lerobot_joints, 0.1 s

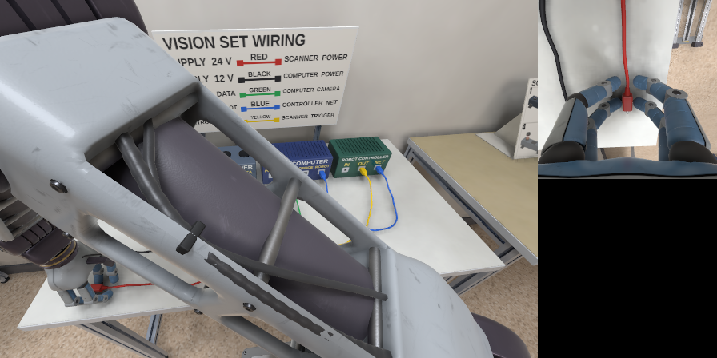R joints -64 45 95 0 40 -114, 543 542 855, 0 0 -100, -100 4 0, 16, tips 18 -16 147, 18 16 147, -18 16 147, -18 -17 146. Torso joints 416. Base. Head -7 43. Camera 292 180 1392, 73 -9 -68, -12 -99 0
{"j1.pos": -64.0, "j2.pos": 45.1, "j3.pos": 94.5, "j4.pos": 0.3, "j5.pos": 40.4, "j6.pos": -114.2, "grip.pos": 13, "thumb_x.pos": 18.1, "thumb_y.pos": -16.0, "thumb_z.pos": 146.7, "index_x.pos": 18.4, "index_y.pos": 15.7, "index_z.pos": 146.6, "middle_x.pos": -18.4, "middle_y.pos": 16.4, "middle_z.pos": 146.6, "ring_x.pos": -18.4, "ring_y.pos": -16.9, "ring_z.pos": 146.4, "t1.pos": 415.7, "forward.pos": 0.0, "left.pos": 0.0, "turn_left.pos": 0.0, "pan.pos": -7.0, "tilt.pos": 43.1}

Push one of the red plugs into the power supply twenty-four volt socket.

{"j1.pos": -64.0, "j2.pos": 45.3, "j3.pos": 94.4, "j4.pos": 0.3, "j5.pos": 40.3, "j6.pos": -114.2, "grip.pos": 6, "thumb_x.pos": 18.1, "thumb_y.pos": -11.0, "thumb_z.pos": 146.7, "index_x.pos": 18.4, "index_y.pos": 10.7, "index_z.pos": 146.6, "middle_x.pos": -18.4, "middle_y.pos": 18.0, "middle_z.pos": 146.6, "ring_x.pos": -18.4, "ring_y.pos": -18.5, "ring_z.pos": 146.3, "t1.pos": 415.7, "forward.pos": -0.1, "left.pos": -0.1, "turn_left.pos": 0.0, "pan.pos": -7.1, "tilt.pos": 43.1}
